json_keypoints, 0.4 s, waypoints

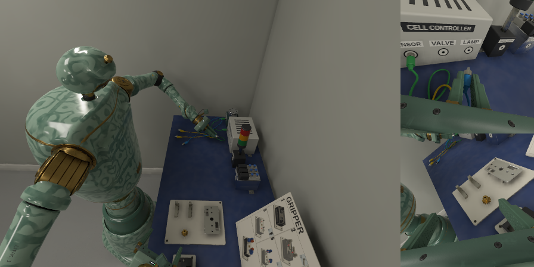R 319 -323 126, 24 83 -50, 88 -40 -24, 110. L 532 300 76, 77 -40 -51, -45 -89 2, 13. Base. Camera 418 -552 835, 2 75 -66, 100 0 3
{"right": {"points": [289.3, -422.4, 186.3, 261.1, -296.5, 141.8, 375.9, -348.9, 110.8]}, "left": {"points": [439.8, 348.0, 137.0, 524.3, 285.5, 76.7, 539.2, 315.4, 75.9]}, "base": [0.0, 0.0, 0.000]}

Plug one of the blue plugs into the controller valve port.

{"right": {"points": [289.2, -422.3, 186.4, 261.1, -296.4, 141.9, 375.9, -348.8, 110.9]}, "left": {"points": [462.8, 332.2, 147.7, 555.4, 304.6, 75.9, 559.0, 324.7, 75.7]}, "base": [0.1, 0.0, 0.000]}
